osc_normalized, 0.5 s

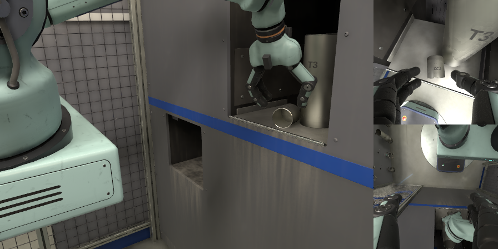R 360 -250 755, 0 0 -100, 0 100 0, 152, tips 0 -92 177, 15 90 178, -15 90 178. L 658 -98 411, 46 18 -87, 35 -94 -1, 70, tips 0 47 177, 15 -46 178, -15 -46 178. Camera 92 -584 559, 48 83 -28, 86 -51 -5

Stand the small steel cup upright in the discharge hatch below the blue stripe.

[0.000, 0.000, 0.000, 0.000, 0.000, 0.000, -1.00, 0.000, 0.000, 0.000, 0.000, 0.000, 0.000, 0.000, 0.000, 0.000, 0.111, 0.042, -0.241, 0.000, 0.001, 0.013, 0.12, 0.000, 0.013, 0.000, 0.000, -0.002, 0.000, 0.000, -0.004, 0.000]
